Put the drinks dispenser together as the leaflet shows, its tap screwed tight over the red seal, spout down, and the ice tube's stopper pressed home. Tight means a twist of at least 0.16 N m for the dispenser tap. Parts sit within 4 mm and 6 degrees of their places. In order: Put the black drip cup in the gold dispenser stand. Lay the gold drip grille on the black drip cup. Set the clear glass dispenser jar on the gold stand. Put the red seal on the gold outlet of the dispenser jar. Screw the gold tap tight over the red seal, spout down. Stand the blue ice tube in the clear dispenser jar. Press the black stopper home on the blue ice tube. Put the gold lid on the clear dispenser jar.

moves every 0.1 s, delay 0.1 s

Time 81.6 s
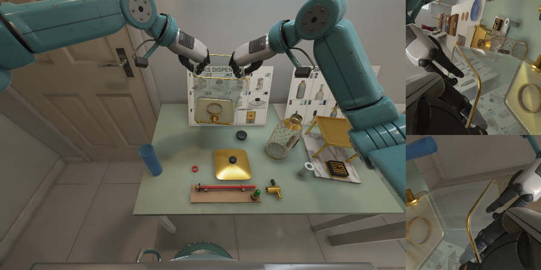C550 R528557367506583556401499511000t515540624i521552625m502553625e586559298 L492556372506583556401500511000t515460624i521448626m502447624e409520304 E500550

R534471499499503499500 L534473503501503500500t503463479e534492506
R534470499500504500500 L533472503501503500500e536490504
R533472498500504500500 L533472502500503500500e540489502
R530476498500503500500m503485491 L529475501500502500500e536492500
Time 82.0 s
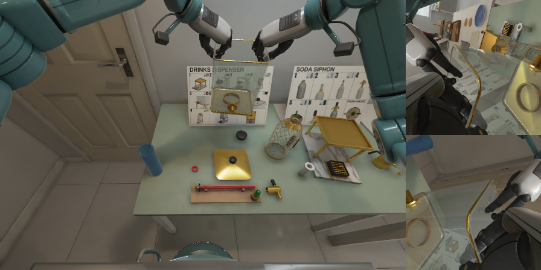C550 R543546367508583555401499516000t515540624i521552625m502553625e592552296 L507546373509583555401500516000t515460624i521448626m502447624e425516307 E500550

R523481498500502500500 L522480501e529493499
R514487498i497474485m502486492 L513487500501501500500e518495498
R506492498500501499500t502536480m499488494 Le507496499
hold
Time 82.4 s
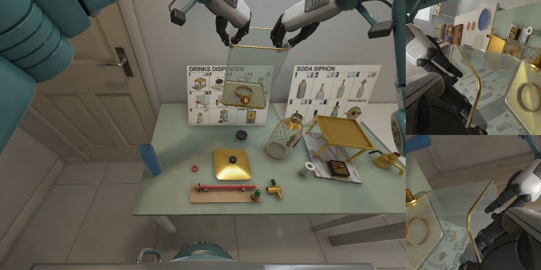C550 R551539366509583555402499518000t516540624i522552625m504553625e596547295 L516538373510583555402499519000t515460624i521448626m502447624e437512306 E500550

Rm502486492
L498498499
B500498500
B499491500
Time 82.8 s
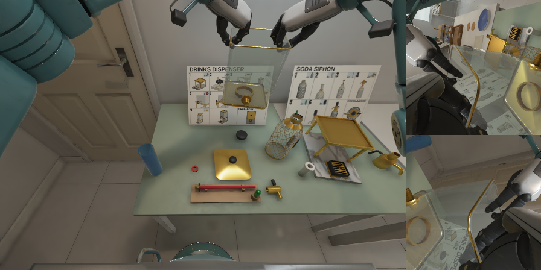C550 R552539367510583555402500518000t515540624i522552625m503553625e596547295 L516538373510583555402500519000t515460624i521448626m502447624e438513306 E500550

Lt502463479m503514492 B498482500
B497474500
Lm501513493 B496466501
Lm497509495 B495458501
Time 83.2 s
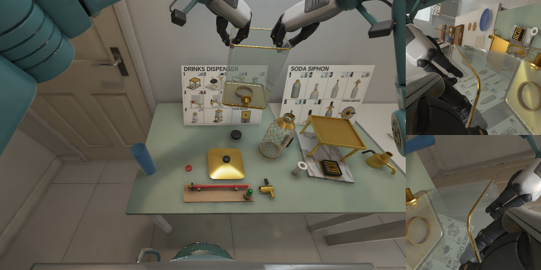C550 R551539367510583555402500518000t515540624i522552625m503553625e594547295 L516538373510583555402500518000t515460624i521448626m508447624e436513306 E500550

Lm499511495 B494451501
Lm502513493 B494445501
B493441501
Lm498511494 B493437501
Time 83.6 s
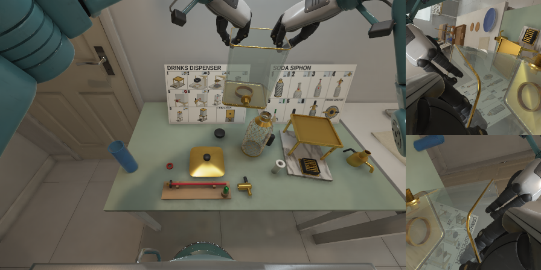C550 R551539367510583555402500518000t515540624i522552625m503553625e592547296 L516538373510583555402500518000t515460624i521448626m508447625e434513307 E500550

Lt502463479m497510495 B493435501
B493434501
L499498499500500500500m500512493 B492434501
B492435501
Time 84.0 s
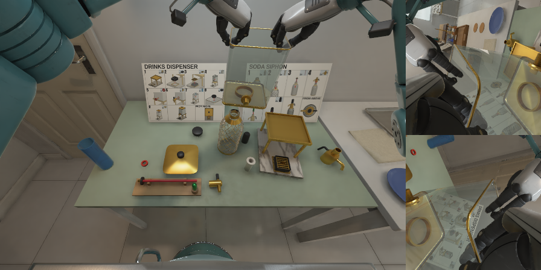C550 R551539367510583555402500518000t515540624i522552625m503553625e592547296 L516538373510583555402500518000t515460624i521448626m505447625e434513306 E500550

B493437501
Lt503463479m502513493 B493441501
B494445501
Lm503514492 B495451501
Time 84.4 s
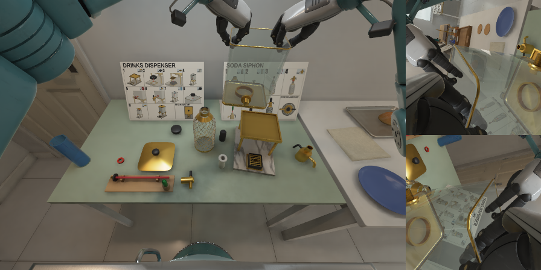C550 R551539367510583555402500518000t515540624i522552625m503553625e592547296 L516539373510583555402500519000t514460624i521448626m501447625e434513306 E500550

B495458501
B496465501
Lm498510495 B497473500
Ri497473485m502485491 B498482500
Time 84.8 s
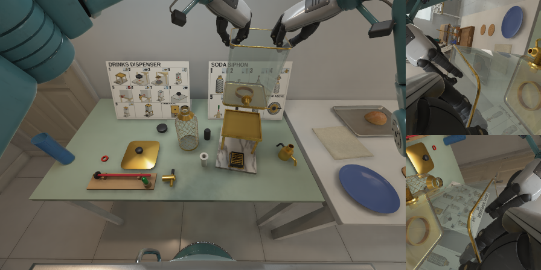C550 R551539367510583555402500518000t515540624i522552625m503553625e594547296 L516538373510583555402500518000t516460624i521448626m508447625e436513306 E500550

B499491500
Rm501486492 Lt503463479m499512494
Rm499488494
Rm498489494
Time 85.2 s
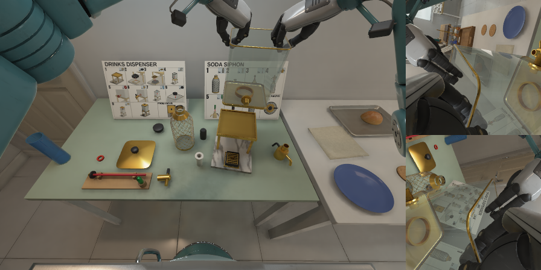C550 R552539367510583555402500519000t516540624i521552625m507553625e596547295 L516538373510583555402500518000t515460624i521448626m506447625e438513306 E500550

hold
Rm500486492
hold
Rm500487493
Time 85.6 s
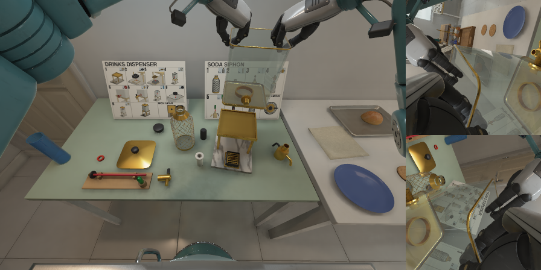C550 R551539367510583555402500519000t515540624i521553625m506553625e596547295 L516538373510583555402500518000t515460624i521448626m506447625e438513306 E500550

Rm498489494
hold
hold
R500507497501500500500m499487493 L500507498501500500500
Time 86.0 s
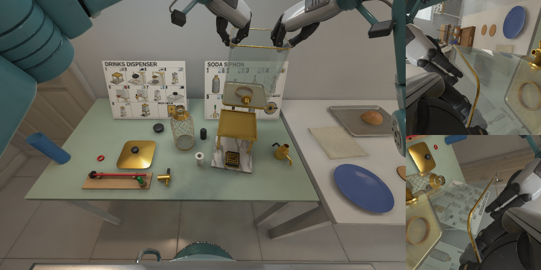C550 R551539367510583555402500519000t515540624i521553625m505553625e596547295 L516538373510583555402500518000t515460624i521448626m506447625e438513306 E500550

R501517496502501501500 L500518498502501501500
R502529495503501502500m501486492 L501529497503501502500
R502535494504501502500m503484491 L501534496503501502500
R501538493503501501500 L501535494503501501500e490513504
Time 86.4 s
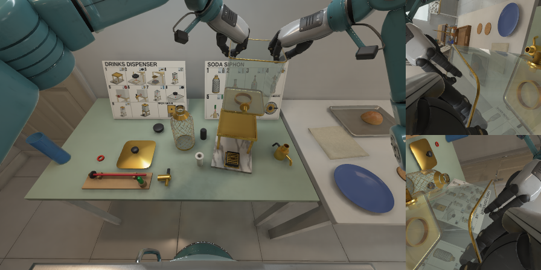C550 R552549366509581557402497520000t515540624i521552625m504553625e598553292 L516548373510581558402498519000t515460624i521448626m505447625e435516307 E500550

R501535494503501501500m499488493 L501533494503501501500e492511503
R500531495t503536479m498489494 L500530495m499512493e494510502
R500528496 L500526497501501501500e497511502
R500520497m502486492 L500519499e500508502
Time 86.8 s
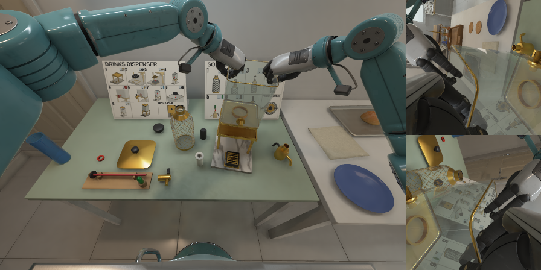C550 R552564364509580560402495521000t515540624i521552625m503553625e603565284 L517563372510579560402496520000t515460624i521448626m503447625e431522309 E500550

R500514497 L500514498t504463479m503513492e499506501
R500505498 L500505498e499502500
hold
hold
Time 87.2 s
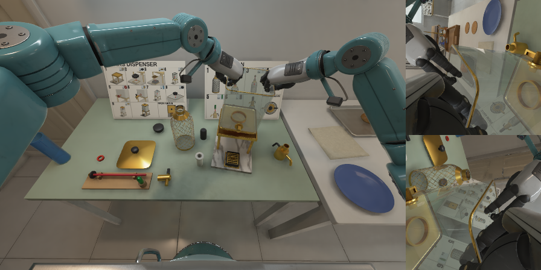C550 R552570364509580560402495520000t515540624i521552625m504553625e603568281 L517568372510579560402496521000t515460624i521448626m502447625e431525309 E500550

hold
hold
hold
R499497498
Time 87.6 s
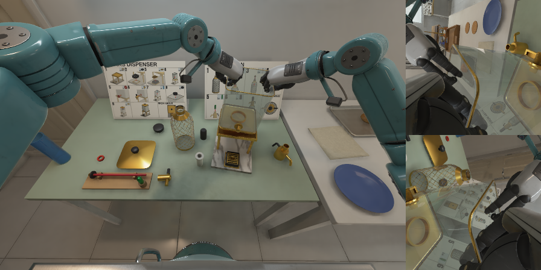C550 R552570364509580560402495520000t515540624i521552625m504553625e603568281 L517569372510579560402496521000t515460624i521448626m502447625e431525309 E500550

hold
L499497499
hold
hold
R500502500501499500500 L500502498501499500500
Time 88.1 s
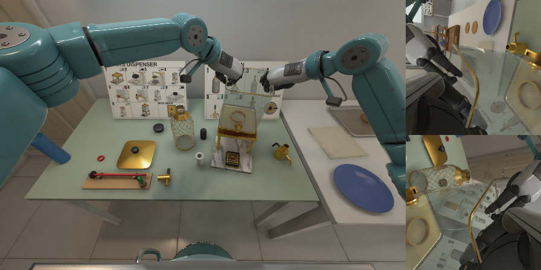C550 R552570364509580560402495520000t515540624i521552625m504553625e603568281 L517568372510579560402496521000t515460624i521448626m502447625e431525309 E500550

R501507500 L501506498501498501500
R501507500 L501506498
R501503499 L501503498
R499502498 L500502498
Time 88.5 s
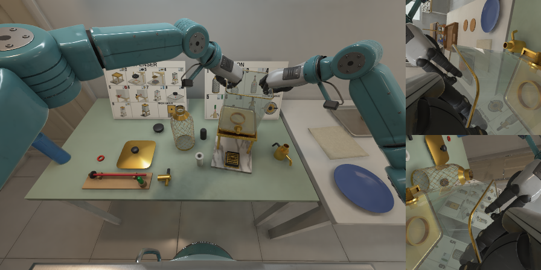C550 R552573364508579560402495520000t515540624i521552625m504553625e603569280 L517571372508579561402495519000t515460624i521448626m502447625e431526309 E500550

R499502498 L499501498
R501501497 L501500496
R502499495 L502499495
R503497494 L502498494
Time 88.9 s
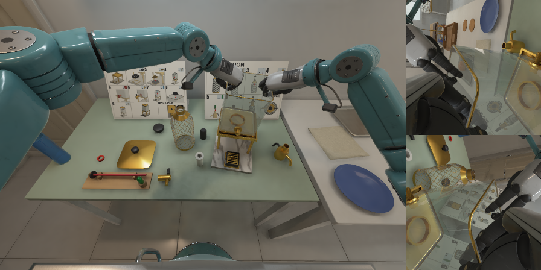C550 R553575364508579560402495520000t515540624i521552625m504553625e604570279 L518573371508579561402495519000t515460624i521448626m502448624e431526309 E500550

R502498495 L502497495500500500500
R500498499498500499500 L499499499498500499500
R498499503497500498500 L497502503497500498500
R496499505497500498500 L495505505497500497500
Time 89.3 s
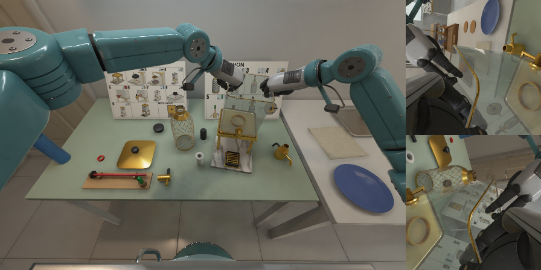C550 R553575363508580559402496519000t515540624i521552625m504553625e604570278 L518573370509580559402496520000t515460624i521448626m502447624e431527309 E500550

R497500504497500497500 L495504504497500497500
R498499502498500498500 L497502502
R499499500 L498500501
R500499499 L499500500
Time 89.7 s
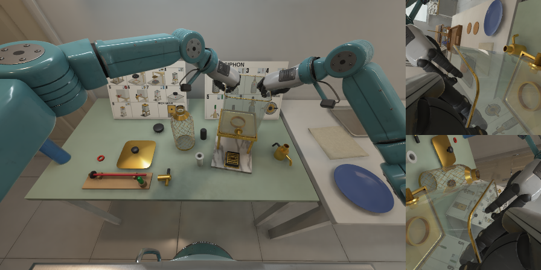C550 R552576365510582556402499519000t515540624i521552625m504553625e602569282 L517576372511582556402500520000t515460624i521448626m502447624e431531310 E500550

R500499500 L499500499
L499500499
hold
hold
L500498499
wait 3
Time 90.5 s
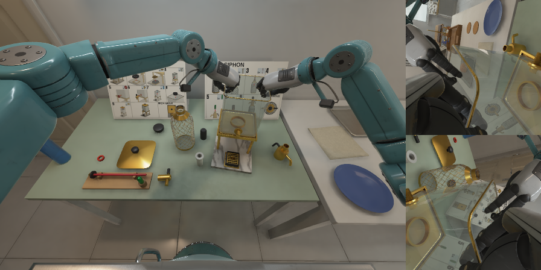C550 R552576365510582556402499519000t515540624i521552625m504553625e602569282 L516576373511582556402500520000t515460624i521448626m502447624e431531310 E500550

R501501500t502523490i498483492m501492496 L500500500t502476489i499517492m502508495
Rt500504499i500497499m500498499 Lt500496499i500503499m501502499
Rt500499500i499501500m500501500 Lt500501500i501499500m500499500
Rt499499500i498502500m500502500 Lt501501500i502499500m499499500
Rt499499500i499502500m500502500 Lt500501500i501498500m499498500
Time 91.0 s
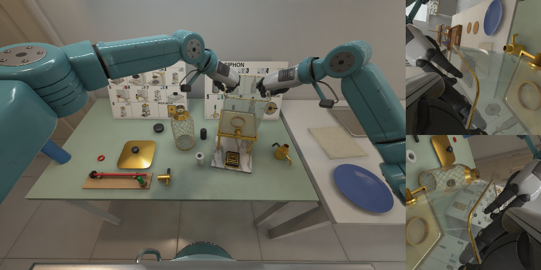C550 R552576366510582556402499519001t516538624i522554626m504554626e602569282 L517576373511582556402500520001t514462624i520446626m502446625e431531310 E500550

Rt499498500i499502500m500502500 Lt500502500i500498500m500498500
Rt500493499i500508499m500508499 Lt500507500i500491500m500493500
Rt500490500i500512499m500511500 Lt500511500i500489499m501489500
Ri500509500m500508500 Lt501508500m501491500
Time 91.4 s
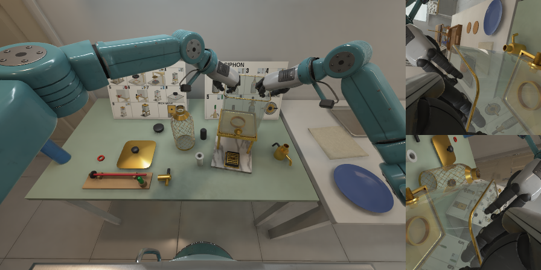C550 R552577366511582556402499519011t515534624i521559625m504560625e602569282 L516576373511582556402500520011t514467624i520440626m502441625e431531310 E500550

Lm502495501
hold
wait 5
R500501500
L500501500
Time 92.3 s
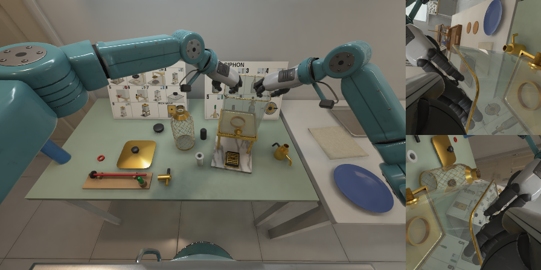C550 R552577365511582556402499519024t515527624i521567626m504566625e602569282 L516576373511582556402500520024t515473624i521434625m504433626e431531310 E500550

hold
hold
hold
R500497501 L500497500
R500492501 L500494500
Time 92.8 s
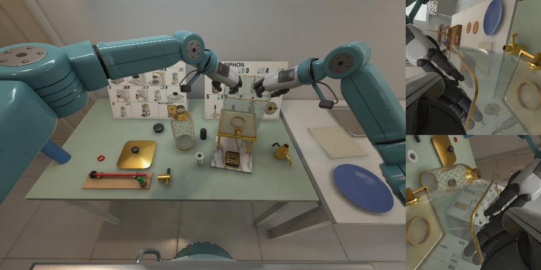C550 R552577365511582556402499519024t515527624i521567626m504566625e602569282 L516576373511582556402500520024t515473624i521434625m504433626e431532310 E500550

R500486500 L500488501
R500480500 L500481501
R500474500 L501474500
R500472500 L500472499
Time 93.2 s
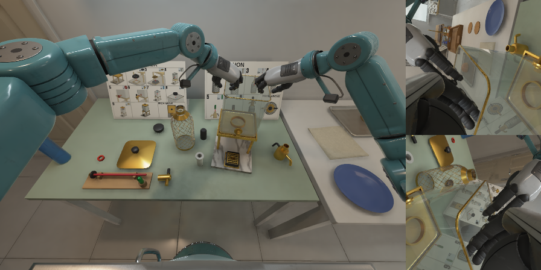C550 R552571366510582556402499519024t515527624i521567626m504566625e601567284 L516572373511582556402500520024t515473624i521434625m504433626e431529310 E500550

R501476499 L500476500
R501483499 L500482500
R500491500 L501491500
hold
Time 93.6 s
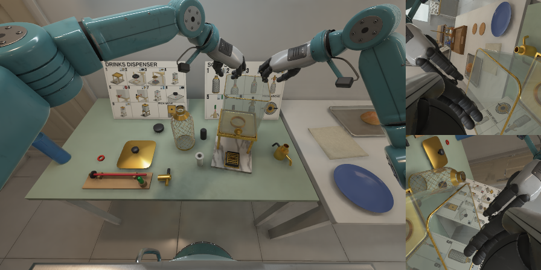C550 R552561365510582556402499519024t515527624i521567626m504566625e601562287 L516561373511582556402500520024t515473624i521434625m504433626e432525309 E500550

hold
hold
Lt500501500i500498501m500501499
Lt499509502i499488503m500508494
Lt499523502i497475502m501521476
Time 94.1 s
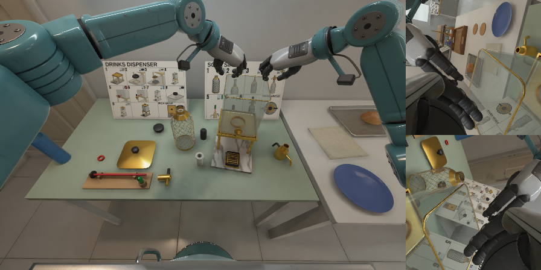C550 R552561365511582556402499519024t515527624i521567626m504566625e601561288 L517561373511582556402500520025t515474625i521432626m504435625e432525309 E500550

Lt500532499i495469498m502521461
Lt501529497i496474496m502512461
Lm501502479
Lm500501491
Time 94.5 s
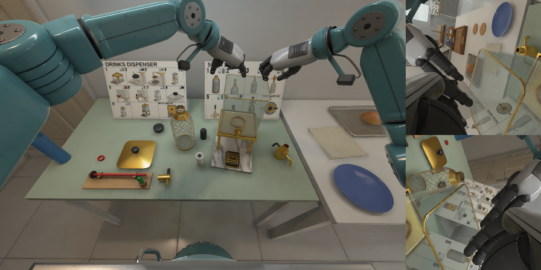C550 R552561365511582556402499519024t515527624i521567626m504566625e601561288 L517561373511582556402500520065t515508624i516397625m506457581e432525309 E500550

Lm500500495
hold
Lm500499498
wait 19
L486500496499493498500t500496501i500504501e481490497
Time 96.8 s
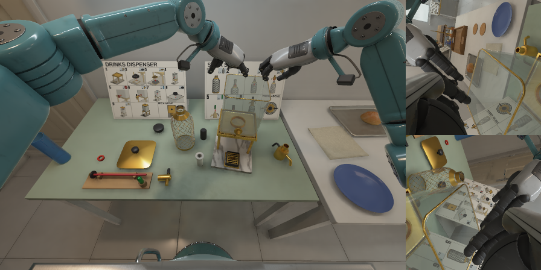C550 R552561365511582556402499519024t515527624i521567626m504566625e601561288 L517561373511582556402500520071t515512623i516394624m506456574e432525309 E500550

L472500491499486496500e463482493
Re500499500 L459500486499480494500e453476487
L453501482498476493500t499498501i499504501e451473481
L450502481497475492500t499497500i499503501
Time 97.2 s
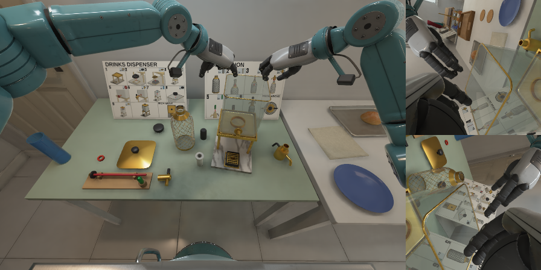C550 R552561365510582556402499519024t515527624i521567626m504566625e601561288 L506561370505582557400505502066t515508624i516398625m506456574e419518306 E500550

L450501482497474492500t500496500i500505500
L449498482497474492500t500496501i500505501
R500500500 L449498482497474492500t500485502i500516502m500500497
L449498484498474492500t500496500i500503500m500500499
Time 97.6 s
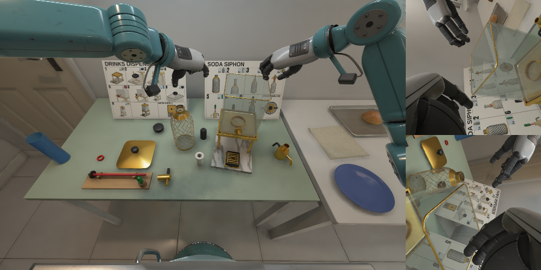C550 R552560365510582556402499519024t515527624i521567626m504566625e601561288 L484560362494584554408516465059t515504625i515404625m506456574e400512297 E500550

L450500486498473492500t500493500i500507500m500500499
L451502486498473492500t500506499i500493499m500500502e472506479
L452505486497474493500t500500499i500500497
L454511487497474493500m500500501
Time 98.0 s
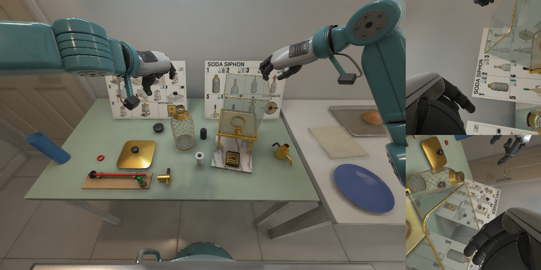C550 R552560365510582556402499519024t515527624i521567626m504566625e601561288 L462561355485587548431525432048t515497625i515411626m506456573e385516288 E500550

L455518488498473493500i500503495
L457523490498473493500t500498497i500502496
L458528491497474492500t500493498i500504501e488514489
L460534492498474492500t501482499i501516500m500500497
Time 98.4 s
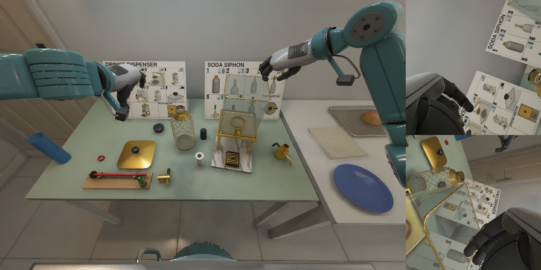C550 R552561366510582556402499519024t515527624i521567626m504566625e601561288 L442568350478590538465529411046t515496624i515413621m506456574e376522281 E500550

L461538494498474493500t500500497i500503494m501500500
L462540496498474493500t500502493m500500501
L463539497498474493500t499505493i499495493
L463540495498474493500t500498492i500499497e498514498
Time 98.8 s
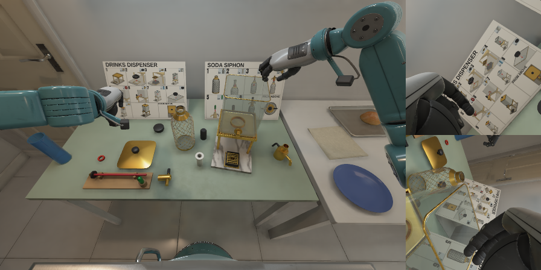C550 R552561366510582556402499519024t515527624i521567626m504566625e601561288 L425584347477594526504528404036t516489620i515419617m507457574e372531278 E500550

L463540495498474492500t500493499i501507498m500500498
L463539496498474492500t500500498i500501497m500500499
L462540497498474493500t500499499i500501500
L462541497498474493500t501490497i501508499m500500499
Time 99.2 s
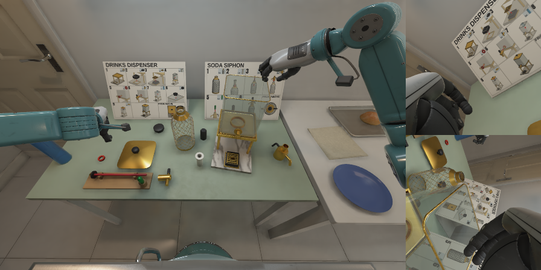C550 R552561366511582556402499519024t515527624i521567626m504566625e601561288 L409601345481597514544522413031t515486615i516422613m506456573e371537277 E500550

L463541496498474492500t501498493i501502495m500500501
L463540495498474492500t500499494e501511501
L462538494499474493500t499503500i499496500e501510502
L462537494499474493500t500499499i500500499e502512502
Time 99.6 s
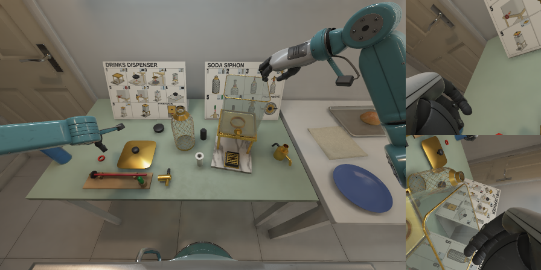C550 R552561366511582556402499519024t515527624i521567626m504566625e601561288 L393619343488599505576512436027t516482608i516424608m506456574e371543276 E500550

L464537495498475493500t500499498i500502499
L471530497499480494500
L480522497499486496500t500499499
L489511498500493498500t501496499i501503499m500500499
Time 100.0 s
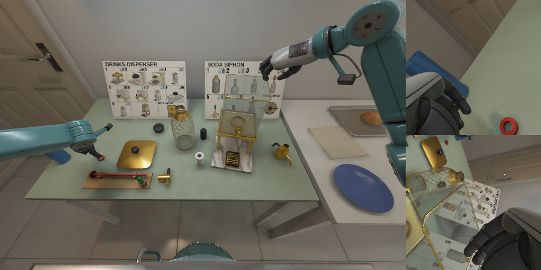C550 R552560365511582556402499519024t515527624i521567626m504566625e601561288 L378633341498600500594502466026t516482607i516425607m506456574e373548277 E500550

L497503500500498499500t500499500i500501500m500500501
Lm500500501
Lt500501500
L500501501
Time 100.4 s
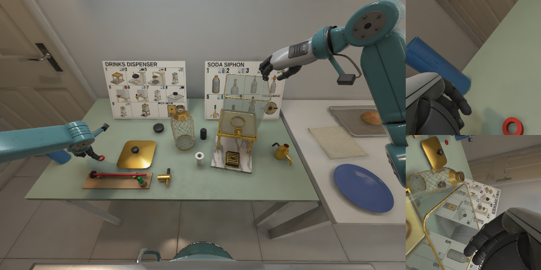C550 R552560365511582556402499519024t515527624i521567626m504566625e601561288 L376636340500600499596500473024t516480606i516426607m506456575e373549278 E500550

L501506505
L503512509
L504518512
L505521513
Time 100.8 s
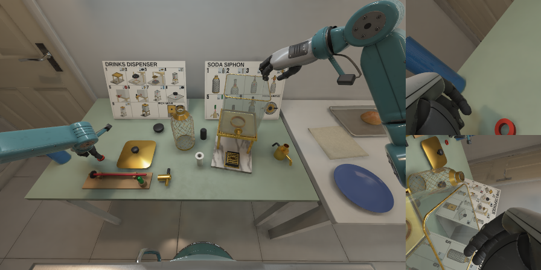C550 R552560365511582556402499519024t515527624i521567626m504566625e601561288 L376640343500600499596500473024t516481606i516426607m506456575e375551280 E500550

L504521509
L502520505
L500515502
L499510501
